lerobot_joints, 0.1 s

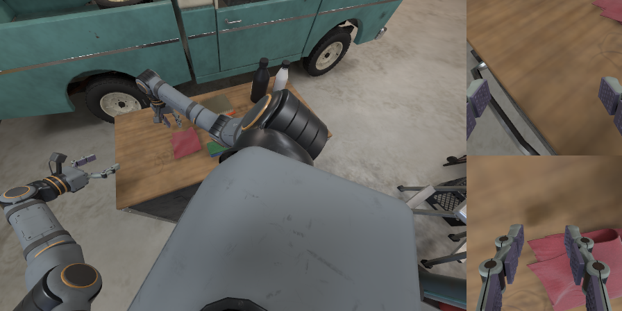R joints 29 23 75 19 -106 59, 544 -382 44, -3 -2 -100, -91 -41 3, 44. L joints 50 -12 33 50 -74 -87, 642 -96 86, 6 -84 -55, -100 -8 1, 106. Torso joints 921. Camera 83 -61 636, 19 -43 -88, -91 -42 0
{"right_j1.pos": 29.3, "right_j2.pos": 22.7, "right_j3.pos": 74.6, "right_j4.pos": 18.8, "right_j5.pos": -106.1, "right_j6.pos": 59.3, "right_grip.pos": 41, "left_j1.pos": 49.9, "left_j2.pos": -12.0, "left_j3.pos": 32.9, "left_j4.pos": 49.8, "left_j5.pos": -74.2, "left_j6.pos": -87.0, "left_grip.pos": 100, "t1.pos": 921.2}

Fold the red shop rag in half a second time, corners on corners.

{"right_j1.pos": 26.1, "right_j2.pos": 22.4, "right_j3.pos": 79.5, "right_j4.pos": 18.4, "right_j5.pos": -104.9, "right_j6.pos": 49.5, "right_grip.pos": 37, "left_j1.pos": 49.8, "left_j2.pos": -12.0, "left_j3.pos": 33.0, "left_j4.pos": 49.7, "left_j5.pos": -74.2, "left_j6.pos": -86.9, "left_grip.pos": 100, "t1.pos": 921.2}
